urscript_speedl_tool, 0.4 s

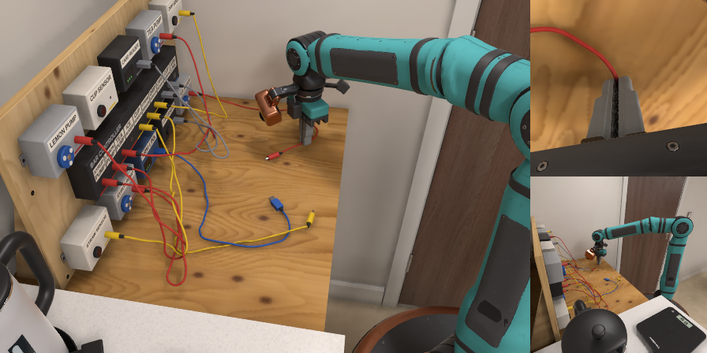R 92 706 975, 0 100 0, 46 0 -89, 3. Camera 738, -1 65 76, 100 1 0

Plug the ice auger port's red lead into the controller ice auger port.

speedl(in_tool([0.013, 0.000, 0.021, 0.00, 0.00, 0.00]), a=5)
rq_move(255)
